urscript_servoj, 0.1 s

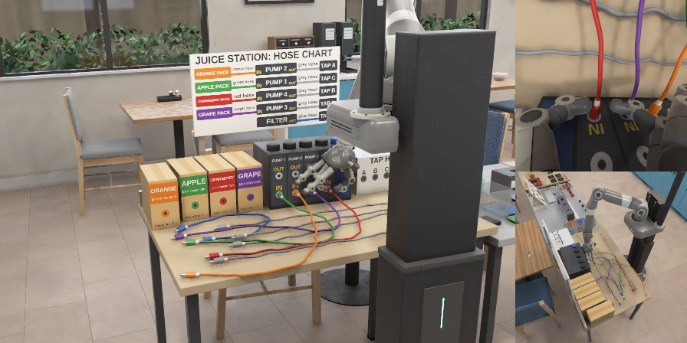R joints 28 66 18 107 -20 5 -100, 565 -31 858, 16 22 -96, -12 97 20, 26, tips 0 -26 158, 30 121 161, 0 24 160, -30 124 157. Torso joints 979. Base. Camera -1181 764 1508, 92 -28 -29, -30 -96 -2
servoj([0.4896, 1.1434, 0.3218, 1.8690, -0.3408, 0.0893, -1.7453])
rq_move(211)
set_thumb([0.000, -0.026, 0.158])
set_index([0.030, 0.121, 0.161])
set_middle([0.000, 0.024, 0.160])
set_ring([-0.030, 0.124, 0.157])
set_torso([0.979])
set_base([0.000, 0.000, 0.0000])

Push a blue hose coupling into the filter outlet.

servoj([0.5140, 1.0987, 0.3293, 1.9218, -0.3456, 0.0856, -1.7455])
set_index([0.030, 0.125, 0.157])
set_ring([-0.030, 0.125, 0.156])
set_base([0.000, 0.000, 0.0006])
